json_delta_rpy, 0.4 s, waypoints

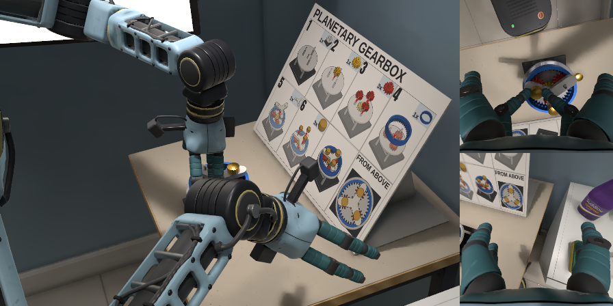R 473 -263 162, 72 15 -68, 21 -98 0, 112, tips 19 -74 127, 19 75 127, -19 74 127, -19 -74 127. L 407 0 107, -11 4 -99, 31 95 0, 112, tips 19 92 115, 19 -87 119, -19 -15 131, -19 15 131. Base. Camera 116 -762 763, 33 73 -59, 89 -46 -7

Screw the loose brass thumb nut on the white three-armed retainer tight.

{"right": {"position": {"x": 0.2, "y": 0.0, "z": 0.2}, "thumb": {"thumb_x": 0.0, "thumb_y": -0.2, "thumb_z": -0.1}, "index": {"index_x": 0.0, "index_y": -0.8, "index_z": 0.5}, "middle": {"middle_x": 0.0, "middle_y": -0.3, "middle_z": 0.5}}, "left": {"position": {"x": 14.8, "y": 13.2, "z": -0.5}, "rotation": {"roll": 0.4, "pitch": 0.1, "yaw": -62.9}, "thumb": {"thumb_x": 0.0, "thumb_y": 0.3, "thumb_z": -0.3}, "index": {"index_x": 0.0, "index_y": -0.1, "index_z": -0.1}, "middle": {"middle_x": 0.0, "middle_y": 18.5, "middle_z": -7.7}, "ring": {"ring_x": 0.0, "ring_y": -18.6, "ring_z": -7.8}}, "base": {"forward": 0.0, "left": 0.2, "turn_left": 0.0}}
